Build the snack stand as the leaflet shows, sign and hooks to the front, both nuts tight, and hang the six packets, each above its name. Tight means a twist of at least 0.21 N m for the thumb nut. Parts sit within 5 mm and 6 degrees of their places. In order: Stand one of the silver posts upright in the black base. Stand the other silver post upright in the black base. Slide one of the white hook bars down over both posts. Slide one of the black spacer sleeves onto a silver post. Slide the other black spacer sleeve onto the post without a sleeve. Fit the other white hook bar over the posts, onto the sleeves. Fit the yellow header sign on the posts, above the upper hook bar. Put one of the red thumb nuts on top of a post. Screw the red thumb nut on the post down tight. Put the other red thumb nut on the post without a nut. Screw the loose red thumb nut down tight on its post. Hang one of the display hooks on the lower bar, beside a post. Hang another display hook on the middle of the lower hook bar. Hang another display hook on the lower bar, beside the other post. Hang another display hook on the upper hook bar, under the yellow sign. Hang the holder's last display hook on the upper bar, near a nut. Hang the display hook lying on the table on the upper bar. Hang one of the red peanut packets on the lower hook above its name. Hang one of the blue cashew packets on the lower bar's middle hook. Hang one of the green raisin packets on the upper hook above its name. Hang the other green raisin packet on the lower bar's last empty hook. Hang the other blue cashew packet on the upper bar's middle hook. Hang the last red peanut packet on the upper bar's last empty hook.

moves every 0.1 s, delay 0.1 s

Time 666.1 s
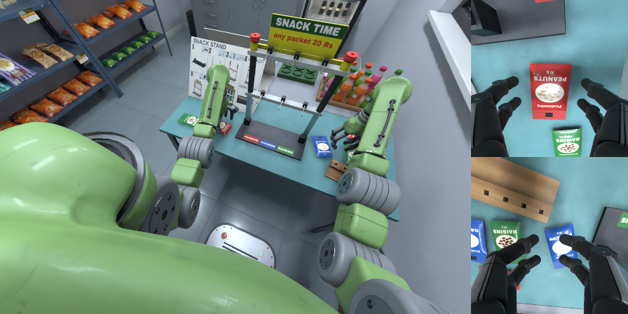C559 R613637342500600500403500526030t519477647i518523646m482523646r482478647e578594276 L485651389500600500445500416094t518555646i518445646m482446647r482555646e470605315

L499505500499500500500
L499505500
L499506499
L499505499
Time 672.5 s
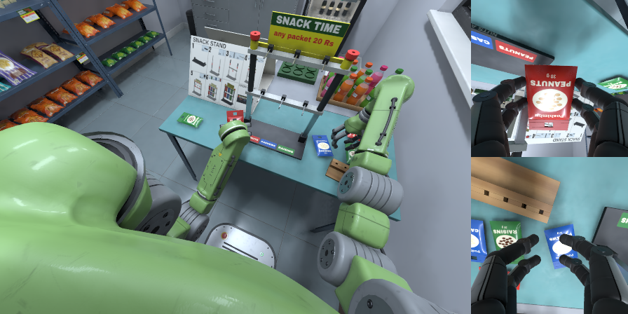C559 R613636342499600500403500526030t519477647i518523646m482523646r482478647e578592276 L503635364506569572400506502070t518544647i518458647m482458647r482544647e461635267

L512497493513511499500
L513498493513512499500
L512498494513512499500
L512497494513511499500
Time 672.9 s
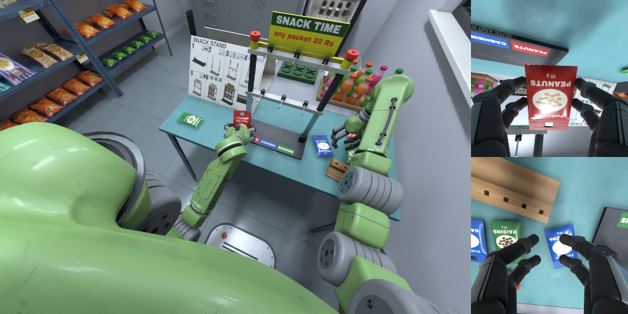C559 R613636342499600500403500526030t519477647i518523646m482523646r482478647e578592276 L509633362520554582402506520070t518544647i518458647m482458647r482544647e454637258

L511496495513511498500
L510496495512511499500
L508496495510509499500
L506497496508507499500
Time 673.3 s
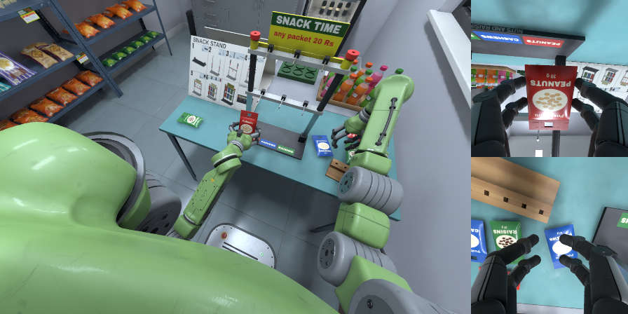C559 R613636342499600500403500526030t519477647i518523646m482523646r482478647e578592276 L514631360534539586407503536070t518544647i518458647m482458647r482544647e449638250

L504498497506505499500
L502499498
L501499498
hold
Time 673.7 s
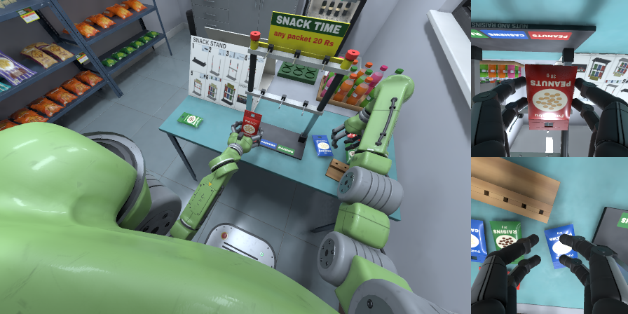C559 R613636342499600500403500526030t519477647i518523646m482523646r482478647e578592276 L516630359541531586410500543070t518544647i518458647m482458647r482544647e447638247

hold
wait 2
L500500500
hold
L500500500
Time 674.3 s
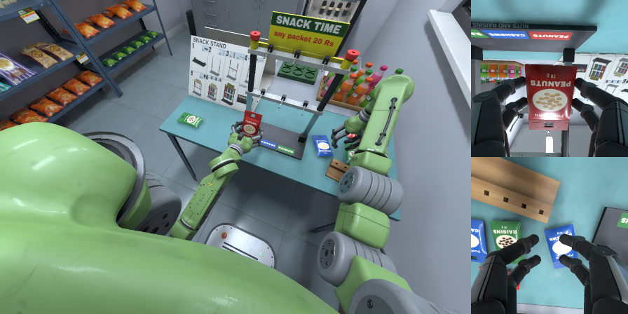C559 R613636342500600500403500526030t519477647i518523646m482523646r482478647e578592276 L516630359541531586410500543070t518544647i518458647m482458647r482544647e447638247

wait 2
L500496500
L500493501
L500489503
L501487504
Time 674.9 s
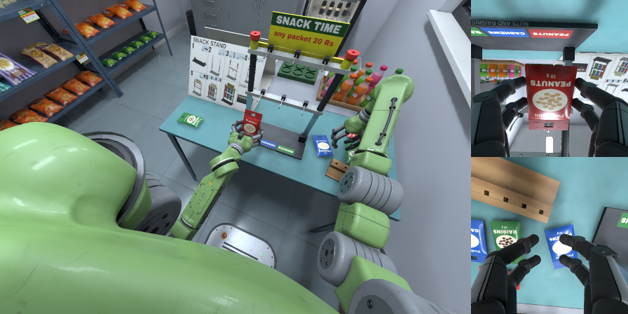C559 R613636342500600500403500526030t519477647i518523646m482523646r482478647e578592276 L517629359541531586410500543070t518544647i518458647m482458647r482544647e447638248

L501486504
L501487504
L502487505
L503489506
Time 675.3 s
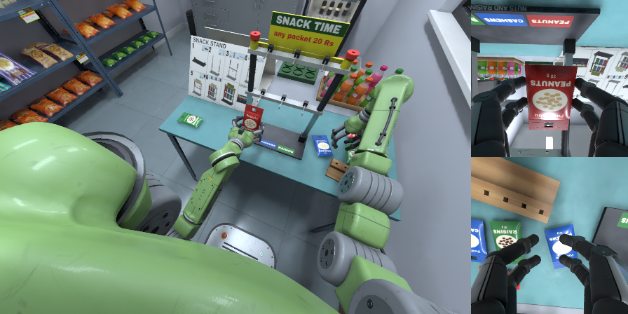C559 R613636342500600500403500526030t519477647i518523646m482523646r482478647e578592276 L517624361541531586410500543070t518544647i518458647m482458647r482544647e450639251

L503492506
L503494506
L502495505
L502497503
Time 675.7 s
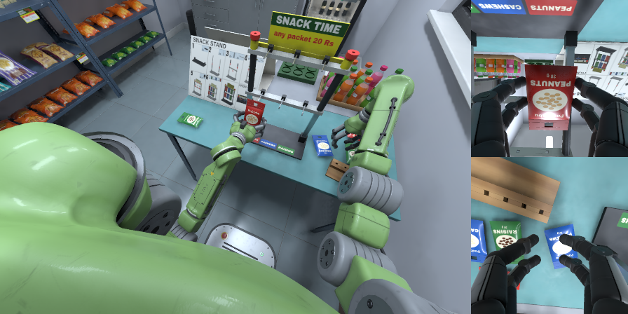C559 R613636342500600500403500526030t519477647i518523646m482523646r482478647e578592276 L519620364541531586410500543070t518544647i518458647m482458647r482544647e453639255

L501499501
hold
hold
hold
L500500501
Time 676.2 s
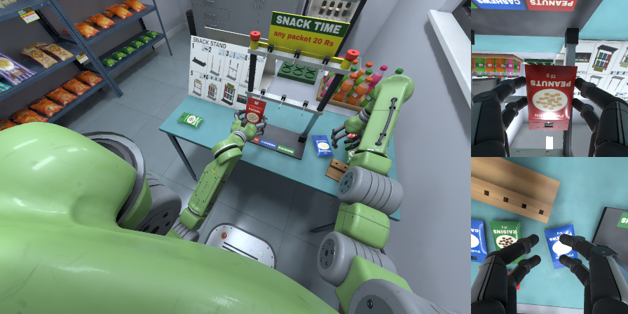C559 R613636342500600500403500526030t519477647i518523646m482523646r482478647e578592276 L519620365541531586410500543070t518544647i518458647m482458647r482544647e454639257

L501500503
L501501504
L502501505
L502502505
